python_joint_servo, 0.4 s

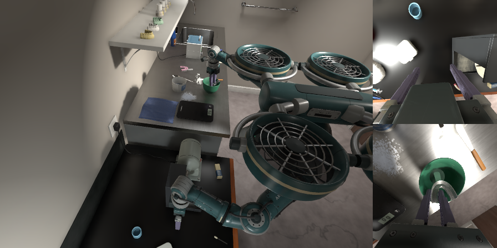R joints 71 65 -45 49 56 -108 -163, 303 -537 996, -12 -12 -99, -65 -74 17, 19. L joints 62 47 -62 75 70 -92 23, 397 295 894, 0 0 -100, 0 -100 0, 80. Torso joints 578. Camera 384 592 1694, 4 -71 -70, -99 -12 6
right.servo_j([1.231, 1.129, -0.782, 0.859, 0.975, -1.891, -2.851])
right.gripper.move(0.019)
left.servo_j([1.080, 0.825, -1.078, 1.313, 1.226, -1.598, 0.402])
left.gripper.move(0.080)
torso.move(0.578)

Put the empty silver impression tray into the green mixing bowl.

right.servo_j([1.229, 1.111, -0.788, 0.827, 0.966, -1.872, -2.867])
right.gripper.move(0.000)
left.servo_j([1.080, 0.825, -1.078, 1.312, 1.226, -1.598, 0.401])
